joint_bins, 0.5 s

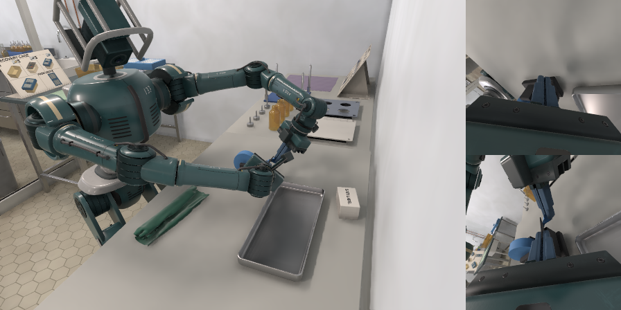R joints 83 -9 -105 35 -8 71 -61, 483 201 955, -44 84 -32, 79 20 -57, 2. L joints 100 43 -110 69 -56 99 88, 476 280 940, -43 -22 -87, 83 -47 -30, 2. Torso joints 357. Base. Camera 933 -485 1440, -57 67 -48, 77 63 -5

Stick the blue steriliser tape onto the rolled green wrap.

128 128 128 128 128 128 128 10 135 130 120 135 129 129 182 9 128 128 128 128
